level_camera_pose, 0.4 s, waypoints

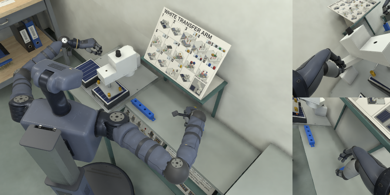R 192 1170 773, -13 99 3, 15 -1 99, 30, tips 15 24 124, 24 69 125, 7 69 126, -10 40 66, -22 39 60. L -314 1114 1248, 51 85 9, -84 52 -13, 0, tips 11 -40 124, 23 -48 125, 6 -51 125, -10 -41 61, -22 -40 55. Base. Camera 2101, -1 78 62, 100 2 0
R548793443487599503515499599030t500500500i500500500m500500500r500500500l500500500 L422778562551585509416552487000t500500500i500500500m500500500r500500500l500500500 B500500500

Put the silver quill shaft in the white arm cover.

R566795446483598507540500592030 Lt499497499m500502499r500500501
